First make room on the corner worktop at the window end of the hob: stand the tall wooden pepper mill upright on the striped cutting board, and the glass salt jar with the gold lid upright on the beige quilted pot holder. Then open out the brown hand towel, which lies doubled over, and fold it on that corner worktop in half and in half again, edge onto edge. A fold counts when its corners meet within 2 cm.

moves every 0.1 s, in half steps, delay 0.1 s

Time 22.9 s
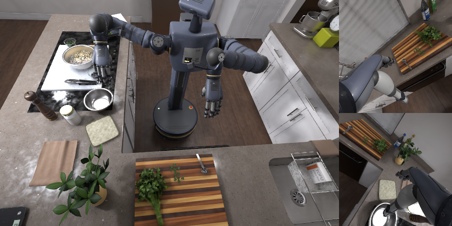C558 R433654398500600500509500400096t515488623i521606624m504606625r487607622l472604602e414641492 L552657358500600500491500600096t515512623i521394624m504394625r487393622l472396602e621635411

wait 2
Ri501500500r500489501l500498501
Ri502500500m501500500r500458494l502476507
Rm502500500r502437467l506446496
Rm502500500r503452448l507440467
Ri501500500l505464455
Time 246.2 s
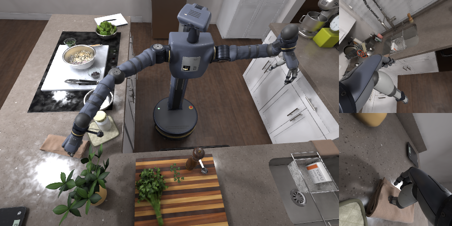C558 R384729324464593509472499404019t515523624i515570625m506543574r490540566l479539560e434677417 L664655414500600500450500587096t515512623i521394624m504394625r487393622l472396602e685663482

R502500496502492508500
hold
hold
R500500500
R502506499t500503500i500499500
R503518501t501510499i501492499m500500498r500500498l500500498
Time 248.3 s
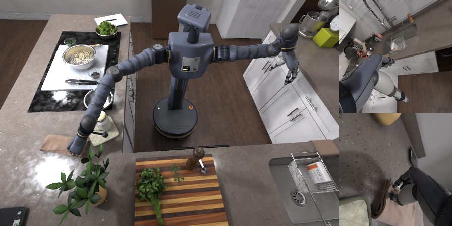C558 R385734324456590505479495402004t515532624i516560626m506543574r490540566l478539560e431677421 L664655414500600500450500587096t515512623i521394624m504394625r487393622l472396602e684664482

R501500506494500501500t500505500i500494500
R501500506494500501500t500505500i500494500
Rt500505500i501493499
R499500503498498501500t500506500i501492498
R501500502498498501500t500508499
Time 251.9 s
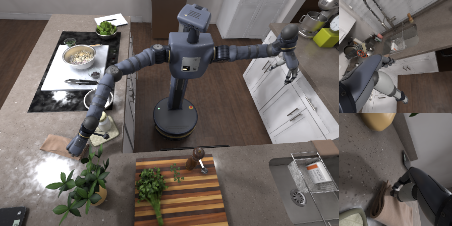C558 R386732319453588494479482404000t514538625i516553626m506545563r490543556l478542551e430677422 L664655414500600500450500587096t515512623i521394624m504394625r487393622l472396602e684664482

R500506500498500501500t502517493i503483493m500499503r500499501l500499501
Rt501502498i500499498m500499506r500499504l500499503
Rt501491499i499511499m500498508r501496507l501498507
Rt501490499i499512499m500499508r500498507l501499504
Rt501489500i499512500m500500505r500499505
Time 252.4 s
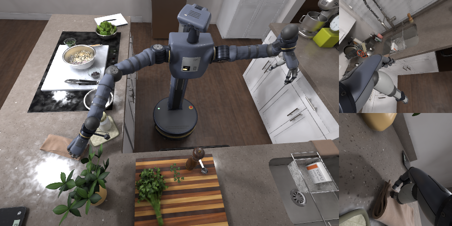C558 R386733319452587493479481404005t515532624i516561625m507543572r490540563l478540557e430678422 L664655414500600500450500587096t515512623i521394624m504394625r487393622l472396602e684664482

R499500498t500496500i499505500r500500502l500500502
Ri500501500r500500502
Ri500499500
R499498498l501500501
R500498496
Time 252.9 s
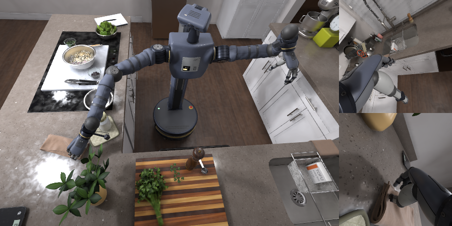C558 R386733319452587493479481404012t515528624i515566625m507543574r490540566l478540559e430678422 L664655414500600500450500587096t515512623i521394624m504394625r487393622l472396602e684664482

R499500494
R499500494
R499498494
R500498493
hold
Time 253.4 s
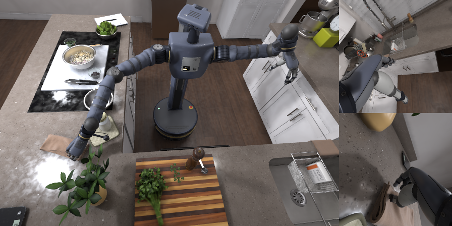C558 R385733317452587493479481404012t515528624i515566625m507543574r490540566l479540559e431678420 L664655414500600500450500587096t515512623i521394624m504394625r487393622l472396602e684664482

hold
hold
R498480501
R498460504500502496500t500495500i500506500
R494456513497508483500t500492500i500509500e491476512
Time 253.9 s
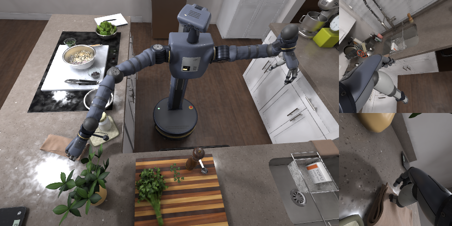C558 R385730317452588493479481404012t515528624i515566625m507543574r490540566l479540559e432678420 L664655414500600500450500587096t515512623i521394624m504394625r487393622l472396602e684664482

R491464524496514470500
R487468532494518459500
R484472535494522452500
R481476538493526450500
R483478534491530454500
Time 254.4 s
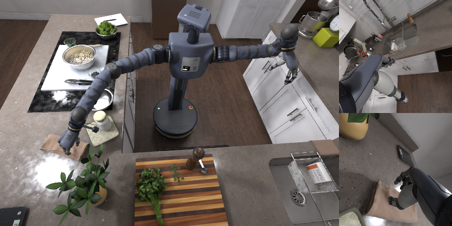C558 R383722324483598494459487410024t515520624i515575625m507543574r490540566l479540559e428674424 L664655414500600500450500587096t515512623i521394624m504394625r487393622l472396602e684664482

R484478528489538462500
R487478522490544469500
R490480518492546475500
R492484514492542479500
R493488511493536485500
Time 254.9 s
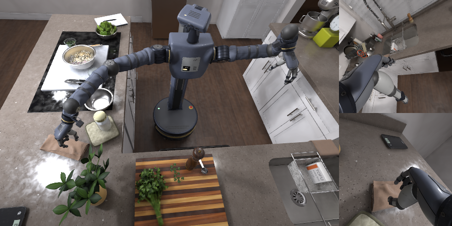C558 R381716330510598485426497433024t515520624i515575625m507543574r490540566l479540559e425673428 L664655414500600500450500587096t515512623i521394624m504394625r487393622l472396602e684664482

R494492509494526490500e495488508
R498494504497514495500
hold
hold
hold
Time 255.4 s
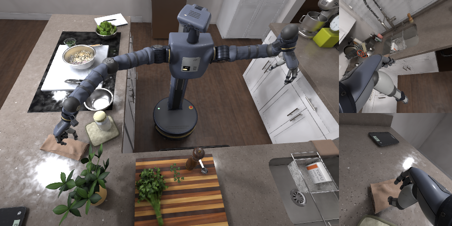C558 R380715331513597479416500446024t515520624i515575625m507543574r490540566l479540559e424670430 L664655414500600500450500587096t515512623i521394624m504394625r487393622l472396602e684664482

hold
R506508499504490502500t500495500i500504500
R513516494507480507500
R520524490509468511500
R523532488513462513500
R525536487515456517500
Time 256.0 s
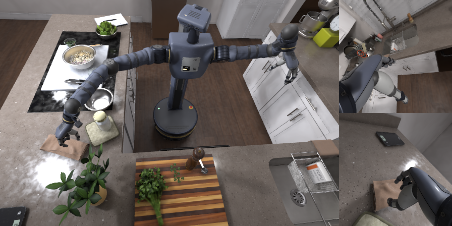C558 R382718330511598485425499434030t515515624i515578625m507543574r490540566l479540559e425672429 L664655414500600500450500587096t515512623i521394624m504394625r487393622l472396602e684664482

R530538484517454520500
R532536480519458528500
R532534476521464534500
R531532474517468536500
R528528476515474533500
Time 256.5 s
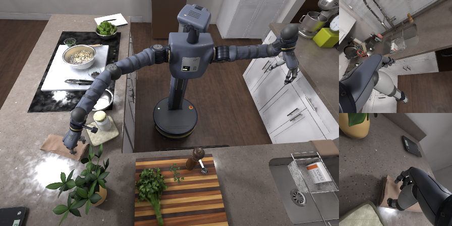C558 R389728326491600504455499411030t515515624i515578625m507543574r490540566l479540559e430675422 L664655414500600500450500587096t515512623i521394624m504394625r487393622l472396602e684664482

R522522479512480528500
R517516485509486523500
R509510492506492513500
hold
hold
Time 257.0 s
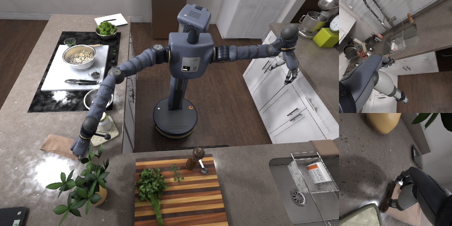C558 R394733322467594510471500404030t515515624i515578625m507543574r490540566l479540559e434677417 L664656414500600500450500587096t515512623i521394624m504394625r487393622l472396602e684664482

hold
R498508501497496499500e494498506
R497516502496494500500e489498513
R495520503496496500500
R495518503
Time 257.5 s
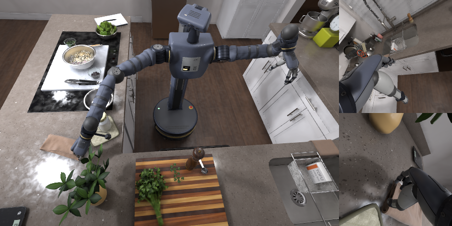C558 R393735322467594507474498403031t515515624i515578625m507543574r490540566l479540559e433676418 L664655414500600500450500587096t515512623i521394624m504394625r487393622l472396602e684663482

R497514502
R497510499
hold
hold
Rt500500501
hold
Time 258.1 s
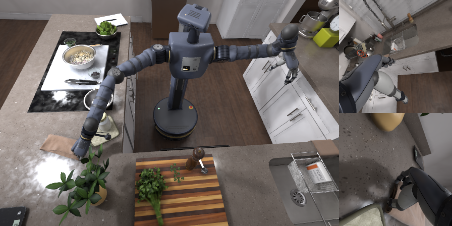C558 R393738322467594507474498403031t515515625i515578625m507543574r490540566l479540559e433678419 L664656414500600500450500587096t515512623i521394624m504394625r487393622l472396602e684664482

hold
R498504501i499500501
R498506501
Rt501501500
Rt501498500i500502500
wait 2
Rt502497499i501502499
Rt502495499i501504499
Rt502494500i501505500
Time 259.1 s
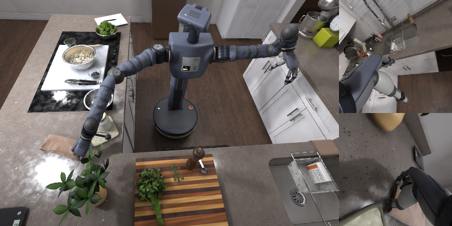C558 R393738322467594507474498403032t515515624i515580626m507543574r490540566l479540559e433678419 L664656414500600500450500587096t515512623i521394624m504394625r487393622l472396602e684664482

Rt501494500i500504500
hold
hold
hold
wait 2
R502488499t501499501i500500501
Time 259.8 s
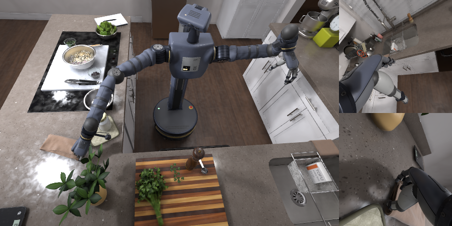C558 R393738322467594507474498403039t515509624i515584625m507543574r490540566l479540559e433678419 L664656414500600500450500587096t515512623i521394624m504394625r487393622l472396602e684664482

R506472499i500499501
R504458500t500501501i500498500
R500456500t499507500i500495500r500500499
R498472501t500515499i501487499m500500497r500500497l500500498
R498490501t501522496i502480497
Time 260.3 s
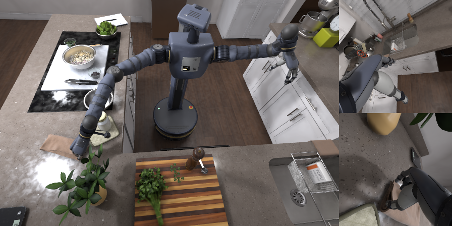C558 R393731322467594507474498404037t515511625i515582626m507543574r490540566l479540559e432675419 L664655414500600500450500587096t515512623i521394624m504394625r487393622l472396602e684663482

Rt500495500i500505500m500500501r500500501l500499501
Ri499513501l500500502
Rl500500502
hold
hold
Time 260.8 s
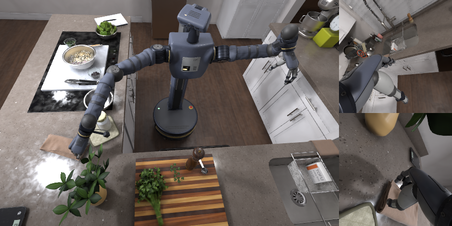C558 R393729322467594507474498403035t515512625i515582626m507543574r490540566l479539559e432675420 L664655414500600500450500587096t515512623i521394624m504394625r487393622l472396602e684663482

Rt500512500i500492500
Rt500514500i500488500
Ri500488500
Rt500503499i500496499
Rt501510498i501490498m500500498r500501498l500500498
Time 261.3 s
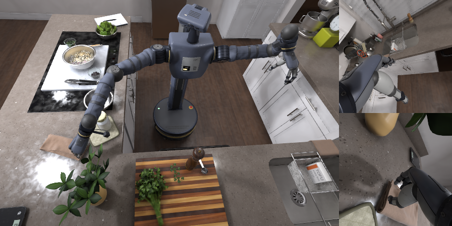C558 R393729322467594507474498403019t515523625i515572626m507543574r490540566l479539560e432675420 L664655414500600500450500587096t515512623i521394624m504394625r487393622l472396602e684664482

Rt500501499i500496499m499500500r500501500l501500500
Rt500507498i501491498m500500499r500500498l501500499
Rt499496501i499504501m500500502r500500501l500500501
R492500495501496506500t500504500i500498500m500501500r500500499l500500499
R480500491506490517500t500496501i499505501m500500501r500500501l500500501
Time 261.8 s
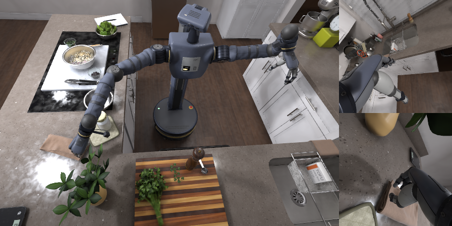C558 R393729322467594507474498403009t515529623i516564624m506543573r490540565l479539559e432675420 L664655414500600500450500587096t515512623i521394624m504394625r487393622l472396602e684664482

R473504486508486525500t500497501
R468510487508486528500m500500501
R472520489504490521500
R481528495502496511500
R489526502
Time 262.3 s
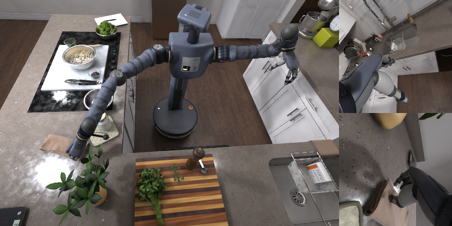C558 R385731319449586508484499401015t515525625i515568625m506544574r490540566l479539560e437678415 L664656414500600500450500587096t515512623i521394624m504394625r487393622l472396602e684664482

hold
R498502501
R500500500
hold
hold
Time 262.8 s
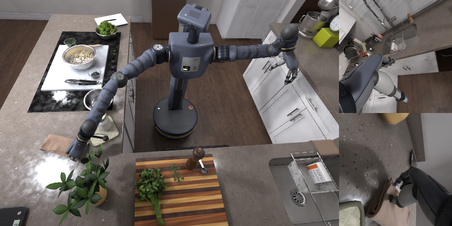C558 R384735319448585508484499401015t515525625i515568625m506544574r490540566l479539560e438681414 L664655414500600500450500587096t515512623i521394624m504394625r487393622l472396602e684664482

R501502502t500505500i500498501
Rt500506500i500497501
R500502504t500506500i500495500
R500502507497500499500t500505500i500493500
R500500507495500499500t500505500i500493500
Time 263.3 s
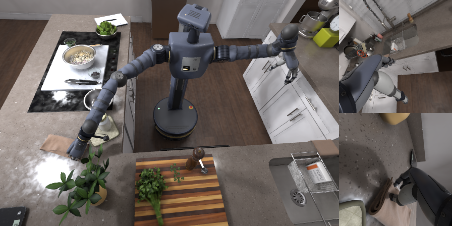C558 R384735320448585508484499401008t515531625i515565626m506544574r490540566l479539560e437680414 L664656414500600500450500587096t515512623i521394624m504394625r487393622l472396602e684663482

R500498507493500497500t501505500i501493500
R500500507492500498500t500506500i501493500
R500500507492500498500t500506500i501493500e482486520
R499500505492500498500t500506500i501492499
R500500504t500507500i501491498
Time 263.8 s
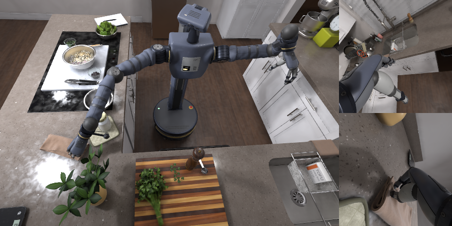C558 R384735322449586502484493401000t514537625i516556627m506544574r490540566l479539560e432678420 L664656414500600500450500587096t515512623i521394624m504394625r487393622l472396602e684664482

Rt500509499
R500500500t501509497i501490497
Rt502517493i503481493m500500497r500500498l500500498
Rt503524490i505474489r500500497
Rt503527489i505473488m500500497r500500497l501500497
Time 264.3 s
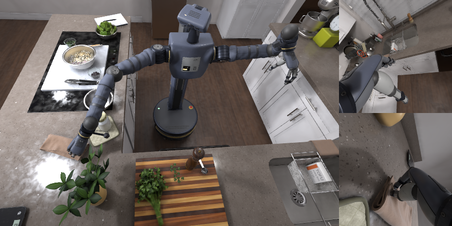C558 R385735322449586501484492402000t514538626i516554626m506544573r490540565l479539558e431677421 L664655414500600500450500587096t515512623i521394624m504394625r487393622l472396602e684664482

Rm500500497r500500497
Rm500500497r500500497l501501498
Rm500500497r500500497l500500498
R500498500m500500497r500500497l500500498
R500490500m500500497l500500498
R499480498m500500497r500501497l500501498
R499474498m500500497l500501498
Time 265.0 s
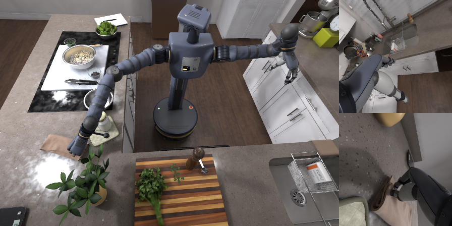C558 R385734322449586501484492402000t515538626i517554626m506544566r490540559l479540554e430677421 L664655414500600500450500587096t515512623i521394624m504394625r487393622l472396602e684664482

R499474498m500501498
R500484500m500501498r499501499l500501499
Rl500501499
Rr500501499
Rr500502499
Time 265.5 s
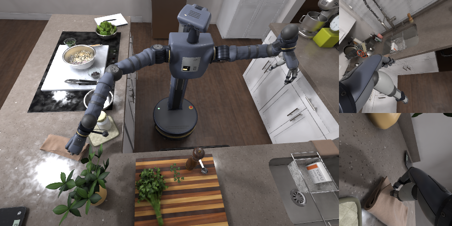C558 R384729322449586501484492402000t515538626i517554626m506545563r490542556l478542551e430675422 L664655414500600500450500587096t515512623i521394624m504394625r487393622l472396602e684664482

R500498500
R499490503
R500480504
R501478506
R503482505499500498500
R500492496497500495500
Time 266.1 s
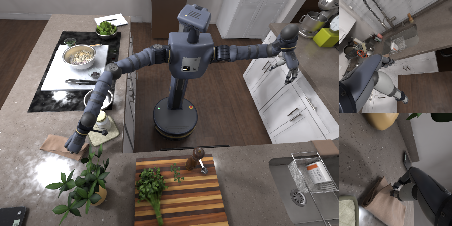C558 R385726322449586501484491402000t515538626i517553626m506545562r490543556l478542551e429674423 L664655414500600500450500587096t515512623i521394624m504394625r487393622l472396602e684664482

R497504488494498494500
R496516479
R496522474499500498500
R497516480
hold
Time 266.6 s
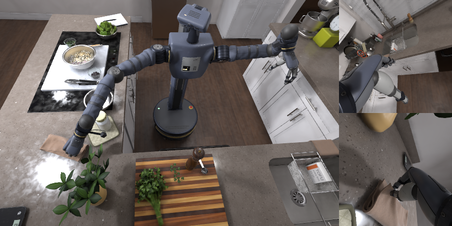C558 R384728318452588498485489402000t515538626i517554626m506545562r490543556l478542551e433676419 L664655414500600500450500587096t515512623i521394624m504394625r487393622l472396602e684664482

hold
hold
hold
hold
R500508496497500499500
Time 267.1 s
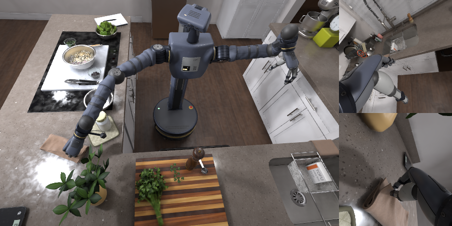C558 R384728318452588498485489402000t515538626i517554626m506545562r490543556l478542551e434677418 L664655414500600500450500587096t515512623i521394624m504394625r487393622l472396602e684664482

R499514494493500497500
R499518494492500498500
R498520497492500498500
R498516497
R499512498496498498500
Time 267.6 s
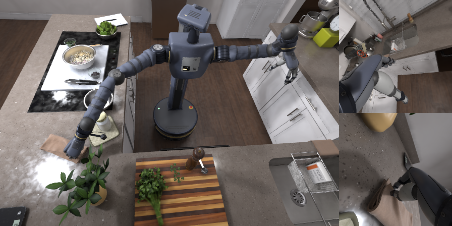C558 R383733316454588493484484403000t515538626i517554626m506545562r490543556l478542551e434680418 L664655414500600500450500587096t515512623i521394624m504394625r487393622l472396602e684664482

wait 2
R500500500
Rt503526489i504475488
Rt502518493i503482493m500500503r500499502l500499501
Rt501504497i500497498m500499506r500498505l500499503
Rt501494499i499507499m500499510r500496507l501497506
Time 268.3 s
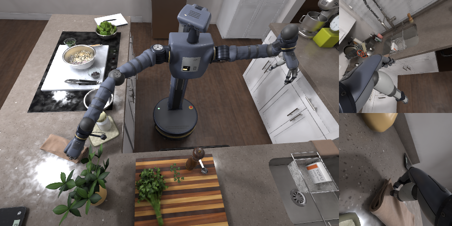C558 R383734316455589492485483403000t515538625i517554626m506545563r490543556l478541551e433681418 L664655414500600500450500587096t515512623i521394624m504394625r487393622l472396602e684664482

Rt501493499i499509499m500499508r500498507l501498507
Rt501493500i499509499m500500505
Rt500496500i499504500r500500502
Rr500500501
R499500498t500502500i500501500
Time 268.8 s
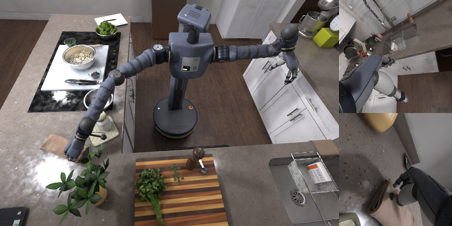C558 R383734316455589491485483403007t515531624i515563625m506544574r490540565l479539559e434681418 L664655414500600500450500587096t515512623i521394624m504394625r487393622l472396602e684664482

Rt501507499i501496499m500500499
R500500496t501512497i502491497m500500497r500500497l501500498
R499498494t501514496i502489497
R499498494t501508497i501493498m500500497r500500497l501500497
Rt500504499i500497499m500500497r500500497l501500497
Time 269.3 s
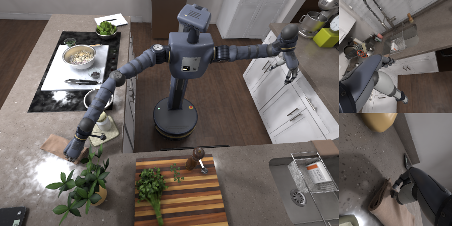C558 R383733315455589492485483403000t516540623i517557623m507544571r490540563l479539557e436682416 L664655414500600500450500587096t515512623i521394624m504394625r487393622l472396602e684664482

Rt500502500i500499500m500500497
R500500500t499500500i500501500m500500497r500500497l500500498
Ri500501501m500500497r500501498l500501499
Rt499499501i499501501r500501499
R499500498498502501500t500496501i499503501m500500501r500501501l500500501
R499500494t500491501i499507501m500501504r500500502l501499502
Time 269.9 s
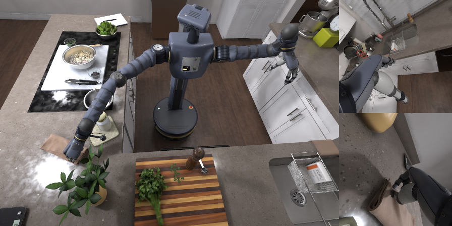C558 R383734314455589492485483403000t515539623i516558625m507544566r490540559l479540554e436682416 L664655414500600500450500587096t515512623i521394624m504394625r487393622l472396602e684664482

R500500493497500499500t500488501i499509501m500500504r499501504l500500505
R500500493r499501504l500500504
R497500495499500498500m499500502r500501503
R499500494499500498500t500497500m499500502r500500502l500500501
Rt500497500m500500502l500500501
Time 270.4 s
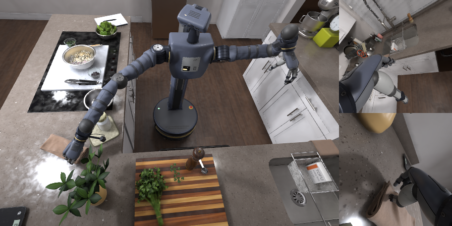C558 R383733313455589490484481403014t515527624i515568626m506544571r490541564l479539559e438684413 L664655414500600500450500587096t515512623i521394624m504394625r487393622l472396602e684664482

Rm500500502r500499501
Rm500500502r500499501
hold
Rt501499500
hold
Rt501500500
hold
R500496500
R500484500
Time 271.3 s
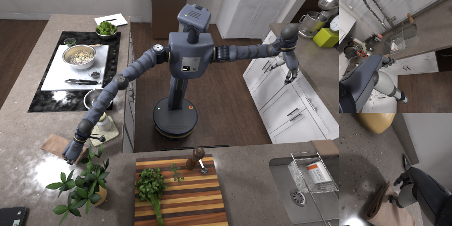C558 R383733312455589490484481403016t515525624i515568626m506544574r490540566l479539560e439684413 L664655414500600500450500587096t515512623i521394624m504394625r487393622l472396602e684664482

R499472503499502498500t500496500i500504499
R498468508496508490500
R496470516496514482500i500503500
R494476525492522472500
R491484531490530461500
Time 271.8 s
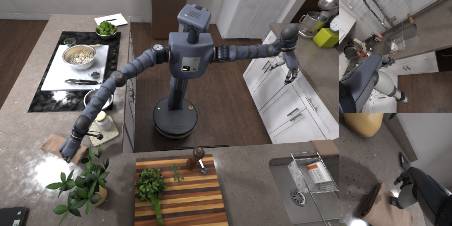C558 R382726315466594491472480406022t515521624i515572625m506544574r490540566l479539560e435679416 L664656414500600500450500587096t515512623i521394624m504394625r487393622l472396602e684664482

R490486534490534457500
R490486534490536457500e481482523
R491488531486540462500e473480526
R491492527484544465500
R491496520482548474500
